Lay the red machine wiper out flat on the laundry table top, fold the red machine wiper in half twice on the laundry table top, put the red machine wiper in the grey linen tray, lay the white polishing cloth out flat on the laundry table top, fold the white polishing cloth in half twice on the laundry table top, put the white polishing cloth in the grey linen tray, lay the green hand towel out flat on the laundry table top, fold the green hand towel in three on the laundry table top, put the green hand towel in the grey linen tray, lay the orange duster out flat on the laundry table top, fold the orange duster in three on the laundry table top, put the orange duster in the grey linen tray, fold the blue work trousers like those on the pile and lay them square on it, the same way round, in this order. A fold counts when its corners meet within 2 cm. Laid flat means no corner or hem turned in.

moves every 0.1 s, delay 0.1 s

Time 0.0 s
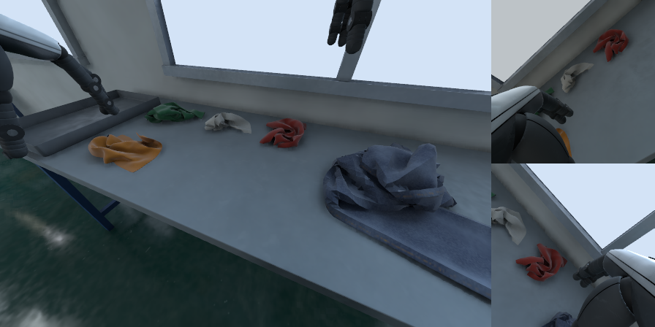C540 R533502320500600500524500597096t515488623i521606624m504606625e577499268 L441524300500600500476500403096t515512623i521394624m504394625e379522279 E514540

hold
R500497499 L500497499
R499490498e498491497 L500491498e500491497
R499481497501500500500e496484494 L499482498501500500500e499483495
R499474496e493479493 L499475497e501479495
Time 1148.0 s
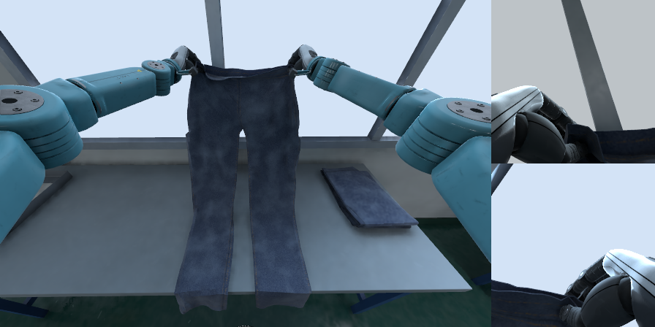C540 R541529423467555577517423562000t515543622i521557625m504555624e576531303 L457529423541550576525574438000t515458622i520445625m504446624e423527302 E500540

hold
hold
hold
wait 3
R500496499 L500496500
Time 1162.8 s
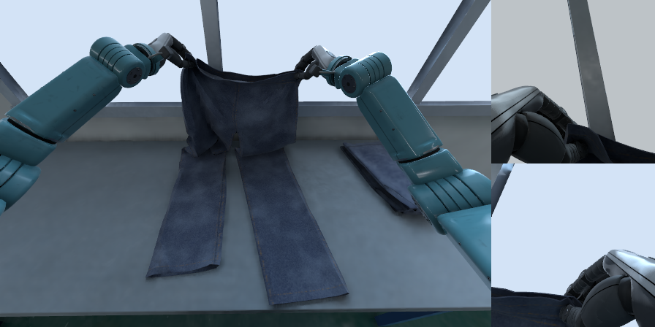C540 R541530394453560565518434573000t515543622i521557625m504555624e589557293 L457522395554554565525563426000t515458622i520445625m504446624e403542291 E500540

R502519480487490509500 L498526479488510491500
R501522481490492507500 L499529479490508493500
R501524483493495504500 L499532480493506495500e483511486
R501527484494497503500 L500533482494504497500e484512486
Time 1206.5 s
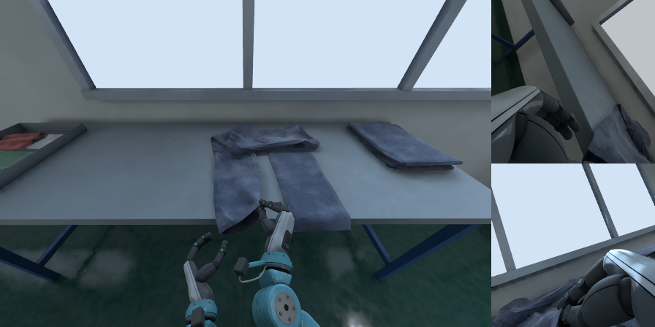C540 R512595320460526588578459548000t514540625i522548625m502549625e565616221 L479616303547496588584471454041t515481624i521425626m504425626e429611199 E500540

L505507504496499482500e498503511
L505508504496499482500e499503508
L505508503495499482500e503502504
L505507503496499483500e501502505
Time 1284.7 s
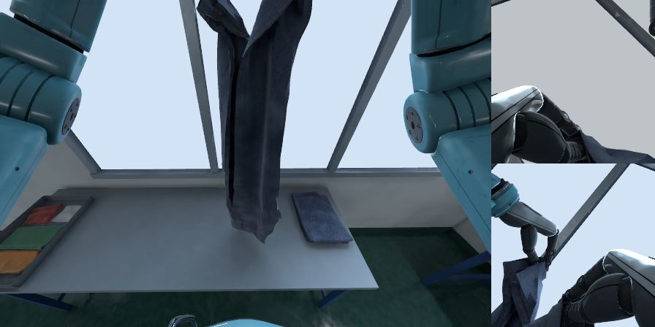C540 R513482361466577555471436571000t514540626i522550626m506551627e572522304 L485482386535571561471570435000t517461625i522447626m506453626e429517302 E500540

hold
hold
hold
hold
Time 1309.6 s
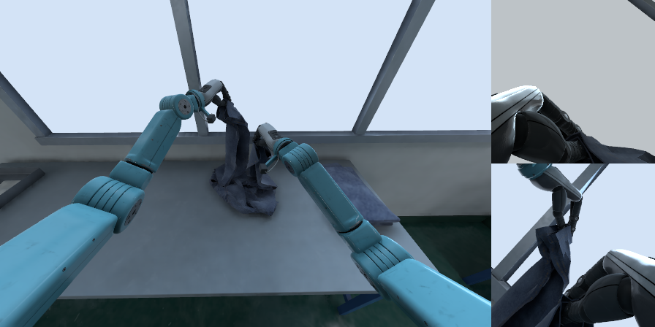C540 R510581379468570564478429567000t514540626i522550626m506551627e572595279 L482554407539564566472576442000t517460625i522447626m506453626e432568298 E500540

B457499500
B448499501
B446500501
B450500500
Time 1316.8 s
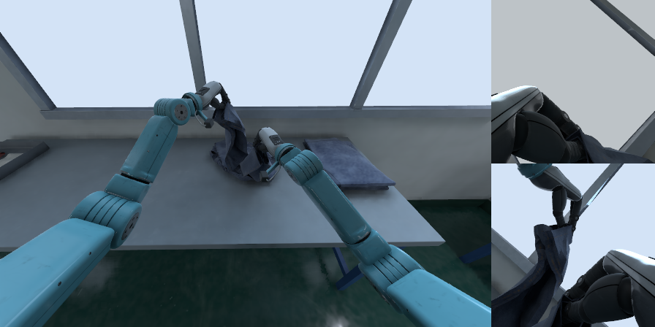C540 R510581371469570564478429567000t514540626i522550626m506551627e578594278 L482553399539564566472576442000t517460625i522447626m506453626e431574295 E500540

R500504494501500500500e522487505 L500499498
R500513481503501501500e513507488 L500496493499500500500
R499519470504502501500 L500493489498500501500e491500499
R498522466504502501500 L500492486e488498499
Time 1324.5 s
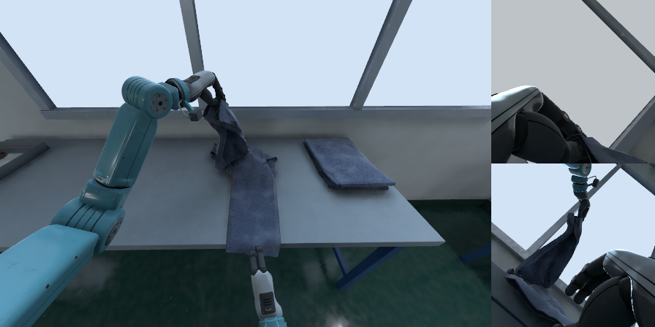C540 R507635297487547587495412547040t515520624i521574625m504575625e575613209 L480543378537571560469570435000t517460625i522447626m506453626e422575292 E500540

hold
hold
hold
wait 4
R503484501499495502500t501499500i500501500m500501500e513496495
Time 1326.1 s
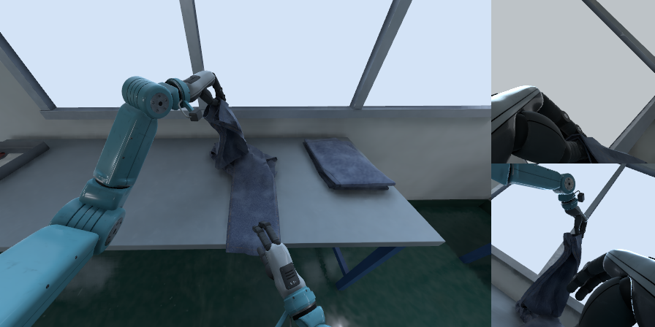C540 R509606305459551576488415551052t515513624i521580625m504580625e590609214 L480543378537571560469570435000t517460625i522447626m506453626e422575293 E500540

R502462531498490502500e530491565
R502463531497491501500
R502463530497491501500
R503463530497491502500
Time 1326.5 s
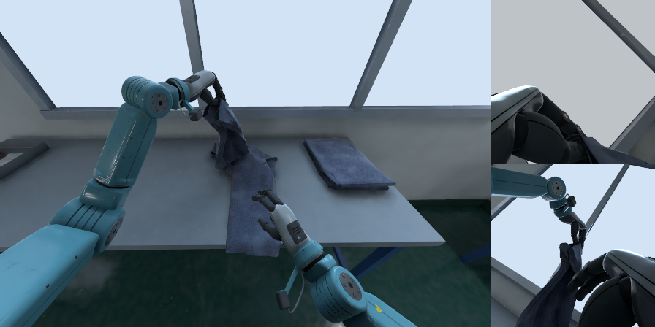C540 R509592316450552569483416551052t515513624i521580625m504580625e599605234 L480543378537572560469570435000t517460625i522447626m506453626e422575292 E500540

R503463530497491502500
R502463530497490502500
R501466529498491501500
R501477518499494501500
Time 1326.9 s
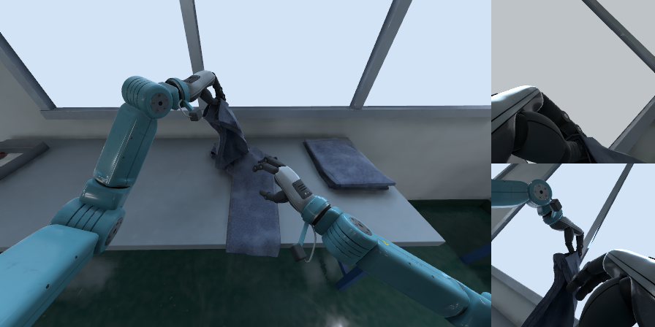C540 R510575329438554558477418552052t515513624i521580625m504580625e609588261 L480543378537571560469570435000t517460625i522447626m506453626e422575292 E500540

R501491506
R500499500
hold
hold
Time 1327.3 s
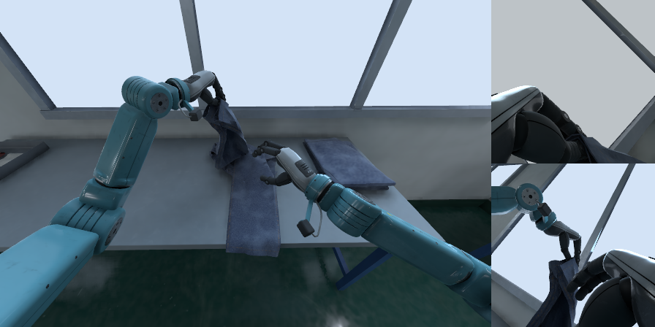C540 R510571333436554555475418551052t515513624i521580625m504580625e610585263 L480543378537571560469570435000t517460625i522447626m506453626e422575293 E500540

hold
hold
hold
R495497503500505505500e487513499 L500500500498499501500
R491494505500510510500t500501500m500499500e472529497 L501500500497497501500
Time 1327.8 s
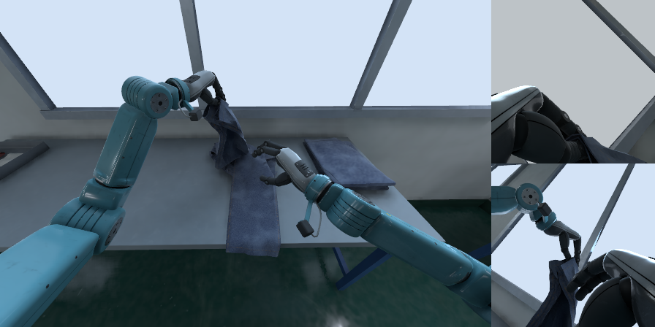C540 R509570333436552557479417552052t515513624i521580625m504580625e608588263 L480543378536572559469569435000t517460625i522447626m506453626e422575293 E500540

R489493506500512512500e462536494 L501499499497496501500
R490492507501513512500t500502500m501500500e458535491 L501499499497495501500
R490491507501513513500t500501500i500499500m500499500e454532490 L501499499497495501500
R490492506501512513500i499500500m501500500 L500500500497496501500
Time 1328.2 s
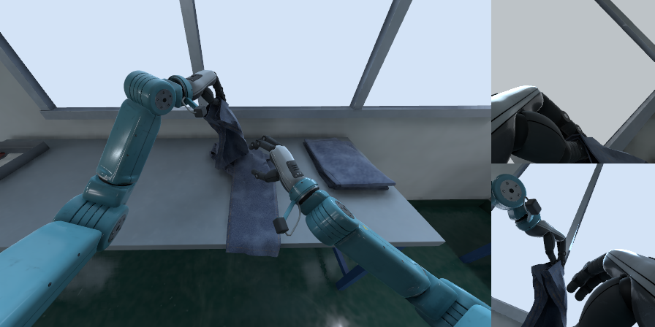C540 R505567336439542567500415553050t515514624i521580625m504580625e596599261 L480543378532575558472566430000t517460625i522447626m506453626e424574294 E500540

R489493507500512512500i500499500m500499500 L500500500497496501500
R489492507500513512500 L500499500496496501500
R489492507500513512500t501504500i500497500m500499500e451514491 L500499500497496501500
R489492507501512512500t500501500i500499500e458507497 L501499500497496501500
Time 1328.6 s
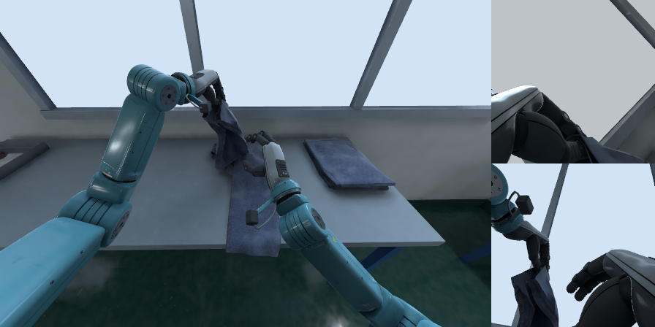C540 R501563339445531577525418551049t515515624i521579625m504579625e575609256 L480543378527578556475562425000t517460625i522447626m506453626e426572295 E500540

R488492507501512512500t500504500i500498500m500498500e462503501 L501500500497495501500e501493504
R488492507501512512500t500500501i500500501m499500500e464500504 L500500500497495501500e499492504
R488491507501513512500t500499500i500499500m500499500e467496507 L499499500497496501500e500492503
R488492507501512512500t500499500e469493510 L501500500496496501500
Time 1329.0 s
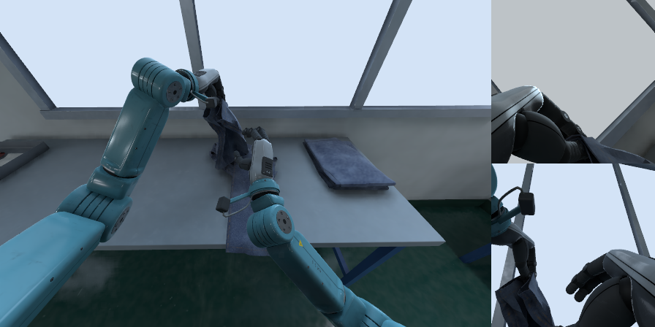C540 R496559343456520588550425542046t515517625i521577626m504578625e555610257 L480543378522581554480558421000t517460625i522447626m506453626e427569296 E500540

R489492507500512513500e471490513 L502500501496496501500
R489491506500512513500e472488515 L501500501497496501500e500491503
R488491506500512512500e472485516 L500500501497496501500e497490503
R488492506500511511500e476483518 L500500500497496501500e498490503
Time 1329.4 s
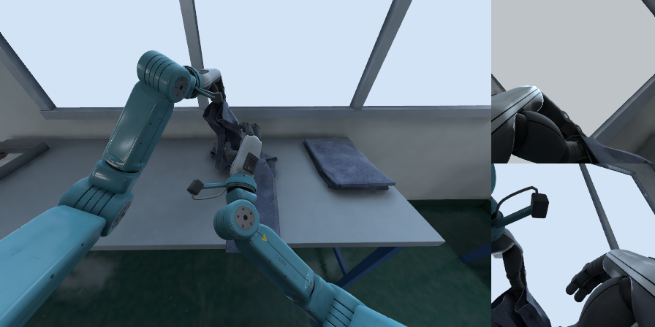C540 R492555346469513594570436532045t515517624i521576625m504577625e543605263 L480544378518584551484553417000t517460625i522447626m506453626e427565298 E500540

R493495504500507507500e494483526 Le499494502
Re514482532
R500500501e523480535
R500500501500500500500e522476535 L500499500
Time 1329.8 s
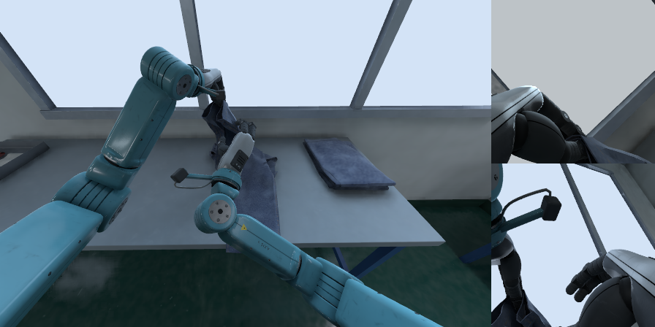C540 R490554347474511596576440527045t515517624i521576625m504577625e545598275 L480544378516585550485552416000t517460625i522447626m506453626e427564298 E500540

R500500500e519473533
Re516470530
Re514467528
Re511465526
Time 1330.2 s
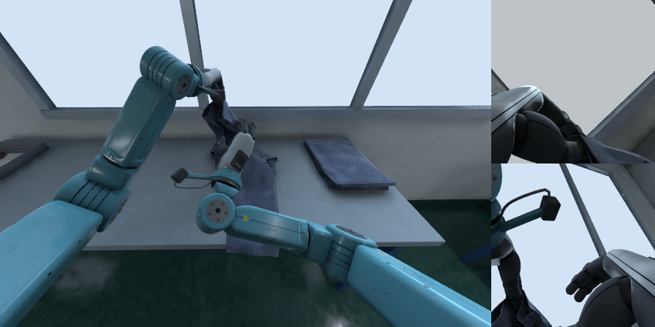C540 R490554347475510596576440526045t515517624i521576625m504577625e552585288 L480544378516585550485552416000t517460625i522447626m506453626e427564298 E500540

Re508464524
R497498502499503502500t500501500m500499500e495471516 L500500500499498500500
R492495505499508507500e477484506 L500500500498497501500
R490494505500508508500 L500499500498497501500
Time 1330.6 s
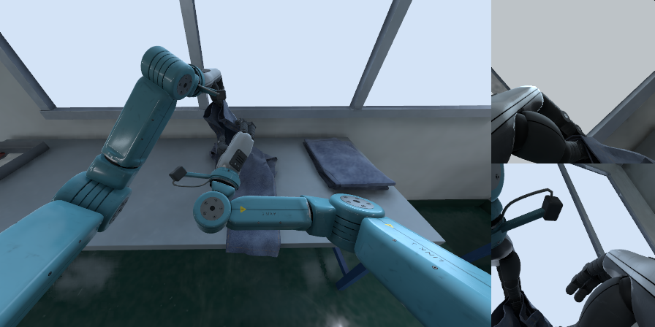C540 R490553348477510597578442524045t515517624i521577625m504577625e553575295 L480544378515586549487551415000t517460625i522447626m506453626e427564298 E500540

R494496502500504505500
hold
hold
hold
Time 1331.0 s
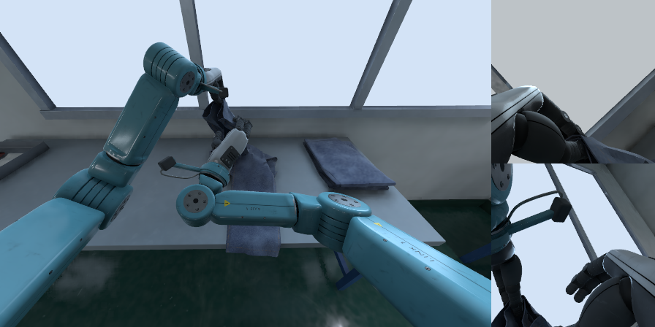C540 R488551349482508598583448519044t515517624i521577625m504576625e546573294 L480543378514586548488550414000t517460625i522447626m506453626e428562299 E500540

hold
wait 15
R499500502t500499500m500501500
R495499510504498499500
R491497519508496499500i500501500m500502500
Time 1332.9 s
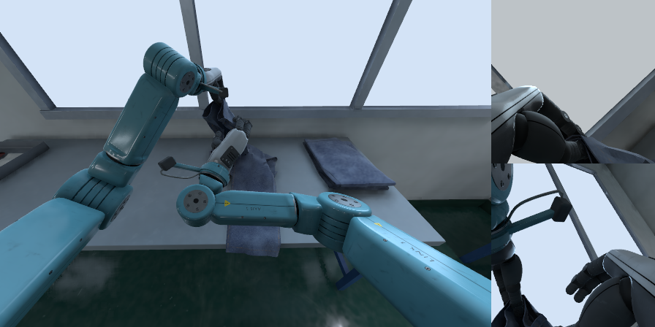C540 R488552349482508598583447520044t515517624i521577625m504576625e546573294 L480543378514586548488550414000t517460625i522447626m506453626e428562299 E500540

R490496523510495498500t500499500
R491495522509496498500
R494497518506497499500
R498498514
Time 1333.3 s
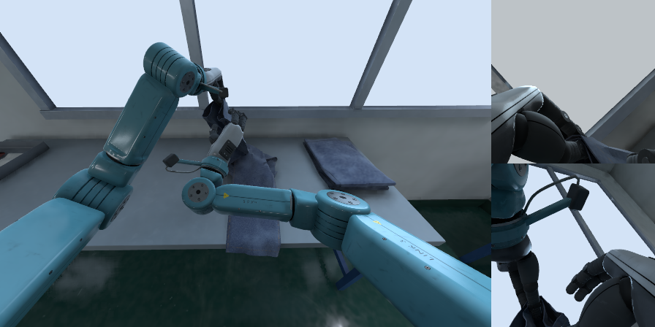C540 R484550358477497597580443517046t515516624i521577625m504578625e545572295 L480543378514586548488550414000t517460625i522447626m506453626e428562299 E500540

R500498513e498494502
R500498513e497493502
R499499513
R500500512t500502500i500499500m500498500
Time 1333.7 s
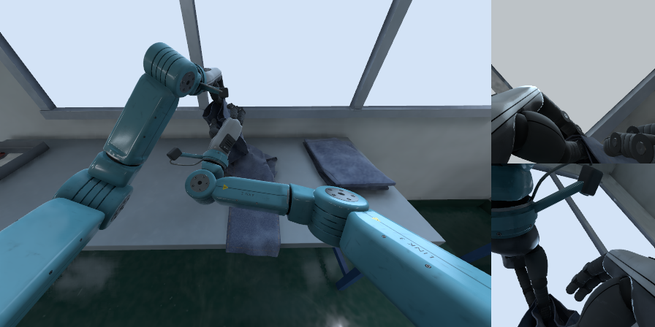C540 R483549365476495597580443517047t515516624i521577625m504578625e543569296 L480544378514586548488550414000t517460625i522447626m506453626e428563299 E500540

R503499510t500504500i500498500m500499500
R506499508t500502500m500498500
R508500507t500503500i500498500
R507500506t501509498i500494499m500497499
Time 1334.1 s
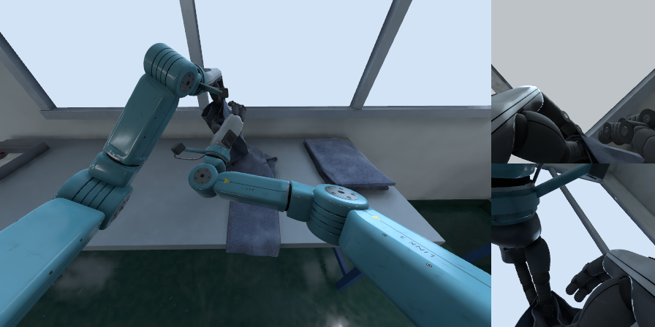C540 R484549369476495597580443517042t515519624i521576625m504576625e544569296 L480544378514586548488550414000t517460625i522447626m506453626e428563299 E500540

R504500504t500501500i500499500m500499500
R502500501t500505500i500497500m500498500
Rt499496501i500502501m500499501
hold
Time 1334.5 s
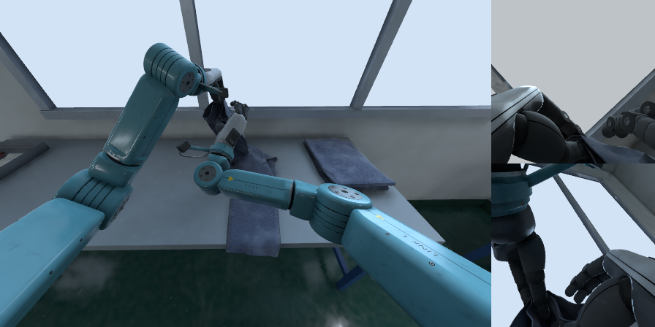C540 R486549370476495597580443517035t515524624i521572625m504574625e545569296 L480544378514586548488550414000t517460625i522447626m506453626e428563299 E500540

Rt500496500
hold
hold
hold
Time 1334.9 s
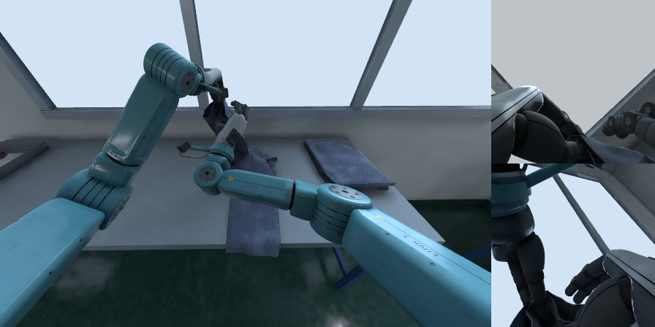C540 R486549370476495597580443517039t515520624i521574626m504574626e545569296 L480544378514586548488550414000t517460625i522447626m506453626e428563299 E500540

hold
hold
hold
R502501501499500499500t500503500i500497500m500497500
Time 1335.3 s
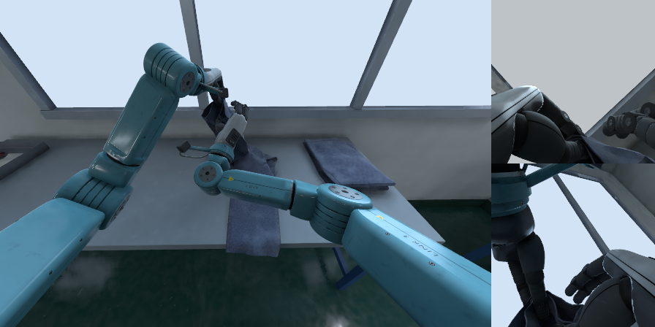C540 R486549370476495597580443517040t515519624i521574626m504574626e545569296 L480544378514586548488550414000t517460625i522447626m506453626e428563299 E500540

R504502502499500498500t500505499i500496499m500498499
R506503503499500497500t500502500i500497500m500498500
R506503502498500497500t500504500i500495500m500495500
R505503502498500497500
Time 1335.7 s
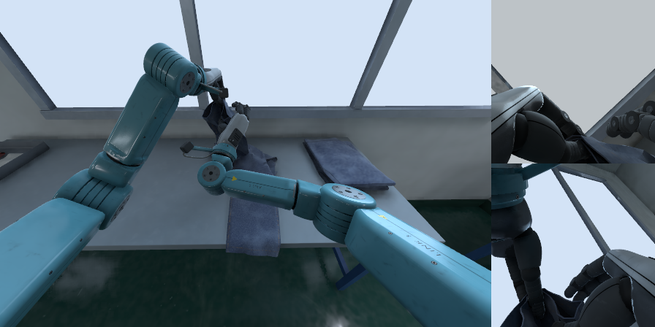C540 R488550371476498597578440518032t515523624i521570626m505570625e548569297 L480544378514586548488550414000t517460625i522447626m506453626e428563299 E500540

R504502502498500497500t500503500i500495500m500495500
R503501501t500503500m500497500
Rt500503500
Ri500497499m500498499
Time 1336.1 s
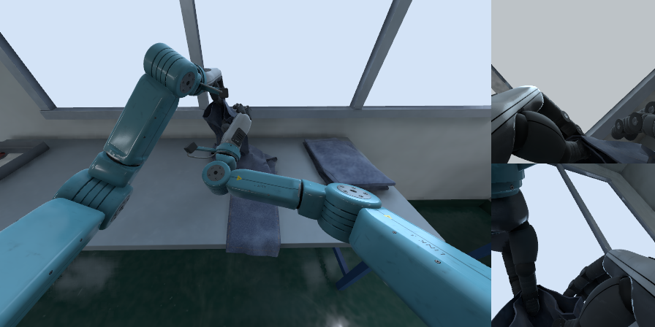C540 R489551371476500597576438519023t515527624i521565626m505565625e550569297 L480544378514586548488550414000t517460625i522447626m506453626e428563299 E500540

R500500500t500507499i500494499m500497499
Rt500499500i500499500m499500500
Rt500503500i500498500m500499500
Rt500498501i500504501m500501501
hold
Ri500503500m500501500
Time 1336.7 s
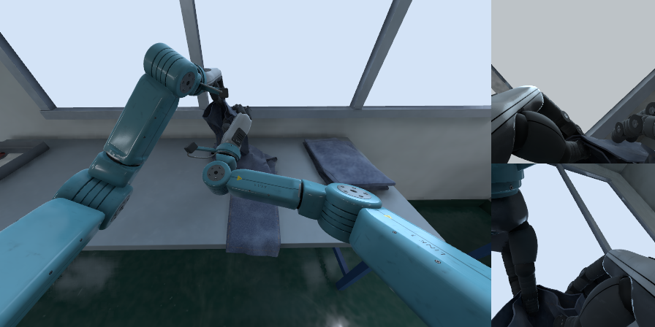C540 R489551371476500597576438519018t515530624i521562625m504564625e550569297 L480544378514586548488550414000t517460625i522447626m506453626e428563299 E500540

hold
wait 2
R499501500t500504500i500497500m500497500
Rt500505499i500498500m500499500
R499501499t501514496i500492498m500496499
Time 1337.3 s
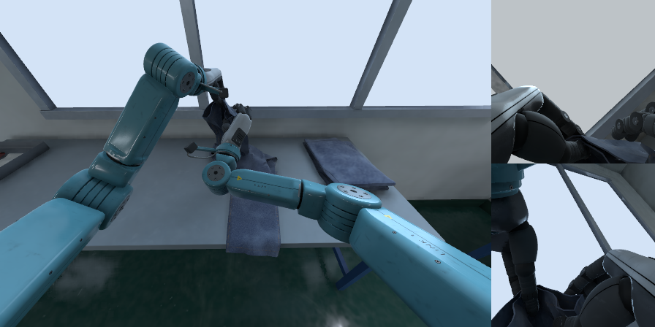C540 R489551371476500597576438519018t515530625i521563625m504563625e549569297 L480544378514586548488550414000t517460625i522447626m506453626e428563299 E500540

R499501499t500504500i500496500m500496500
R499501499t499501501i500497501
R499501499t499499502i500498501m500496501
R500501499t500503500i500495500m500496500
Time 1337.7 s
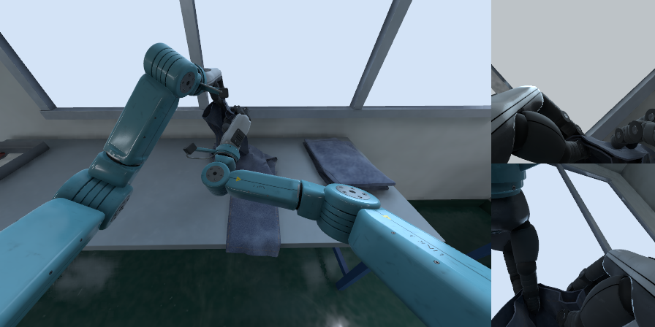C540 R489551371476500597576438519008t516537624i521559625m504560625e549570297 L480544378514586548488550414000t517460625i522447626m506453626e428563299 E500540

Rt500505500i500494500m500495500
Rt500505500i500494500m500495500
Rt500504500i500494499m500495500
Rt500507499i500493498m500494499
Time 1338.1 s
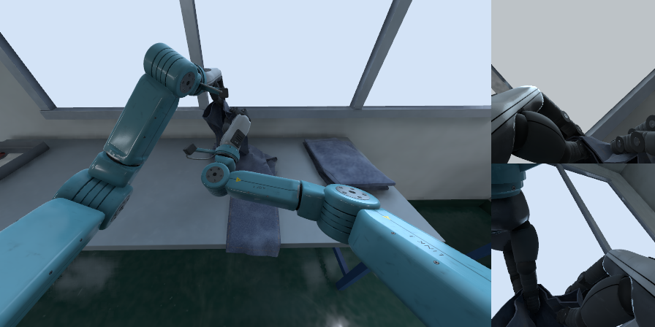C540 R489551371476500597576438519001t515539625i521554626m504555626e549570297 L480544378514586548488550414000t517460625i522447626m506453626e428563299 E500540

Rt500505499i500493498m500494499
Rt500506498i499495499m500498499
Rt501518494i498488496m500494497
Rt503529488i497482492m501491495
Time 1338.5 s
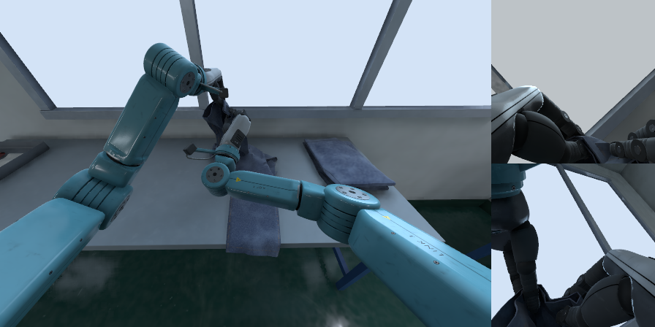C540 R489551371476500597576438519000t515538626i521552626m504551626e549570297 L480544378514586548488550414000t517460625i522447626m506453626e428563299 E500540

Rt504534484i498479490m501489494
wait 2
Ri498479490
hold
R500500501500498498500
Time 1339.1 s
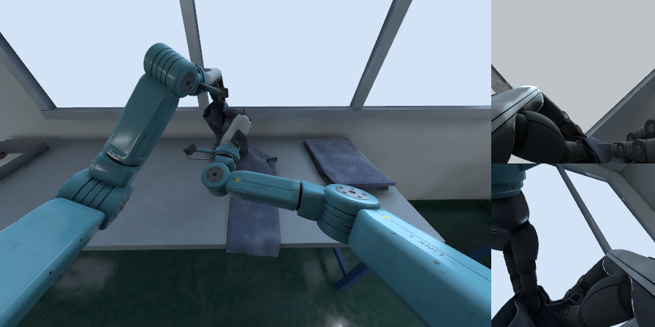C540 R489551371476500597576438519000t514540625i521551626m505551626e549570297 L480544378514586548488550414000t517460625i522447626m506453626e428563299 E500540

R502498501500494494500
R504497502500490490500e530492506
R504497502500487488500e535489506
R504496502501487487500e534488504
